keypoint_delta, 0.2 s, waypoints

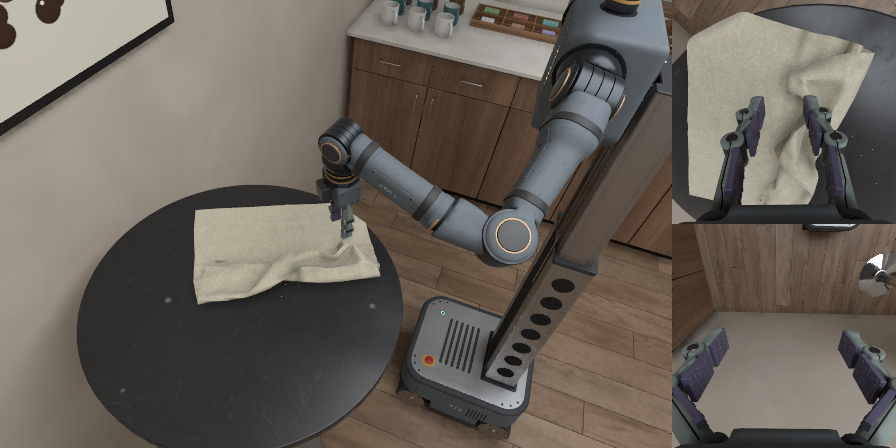R 371 490 1386, 0 100 0, -38 0 -93, 106. L 50 742 705, 6 99 9, 42 6 -90, 40. Camera 1908, 4 73 69, 100 -5 0

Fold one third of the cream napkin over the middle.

R500500501500500499500500499 L502505506512499502484501495
